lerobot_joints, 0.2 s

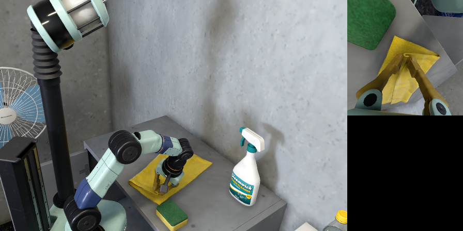R joints -40 29 90 22 71 -39, 233 246 31, -33 18 -93, -87 31 37, 12. Torso joints 672. Camera 365 -579 797, -10 87 -49, 99 15 5
{"j1.pos": -39.9, "j2.pos": 28.6, "j3.pos": 90.2, "j4.pos": 21.5, "j5.pos": 71.2, "j6.pos": -38.7, "grip.pos": 12, "t1.pos": 672.2}

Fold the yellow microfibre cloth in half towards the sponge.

{"j1.pos": -39.4, "j2.pos": 28.6, "j3.pos": 89.5, "j4.pos": 21.4, "j5.pos": 71.9, "j6.pos": -38.8, "grip.pos": 28, "t1.pos": 672.2}
